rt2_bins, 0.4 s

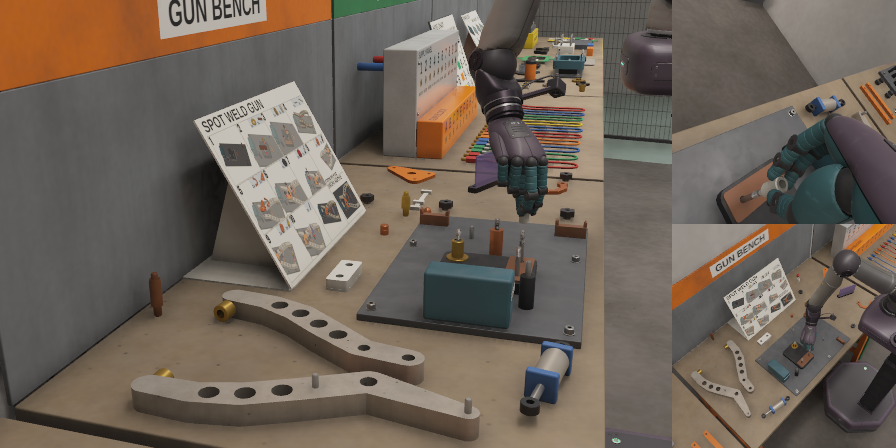R 285 324 126, -1 1 -100, -51 86 2, 5, tips 15 35 124, 24 55 125, 6 56 125, -10 43 56, -22 42 51. Base. Camera 191 1502 487, 31 -90 -32, -95 -32 -1

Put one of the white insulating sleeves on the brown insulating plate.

0 128 129 126 128 128 128 255 128 128 128 128 128 128 128 128 128 128 128 128 128 128 128 128 128 128
